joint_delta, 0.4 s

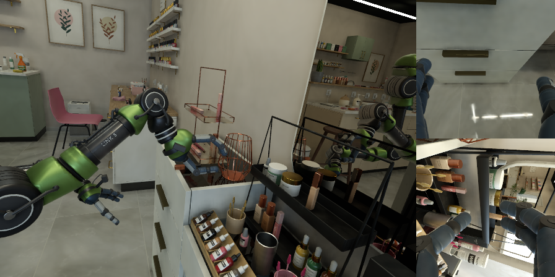R joints -25 36 89 -25 -102 24, 766 -49 984, 91 -24 -32, 35 6 93, 36, tips 0 -27 145, 12 26 147, -12 26 146. L joints 19 -17 105 58 -73 37, 502 226 674, 76 -5 -65, -8 -100 -2, 126, tips 0 75 145, 12 -74 147, -12 -74 147. Torso joints 495. Camera 503 -580 1231, 38 88 -30, 93 -36 11

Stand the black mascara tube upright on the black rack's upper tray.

R440606364705447911500i500500500m500500500
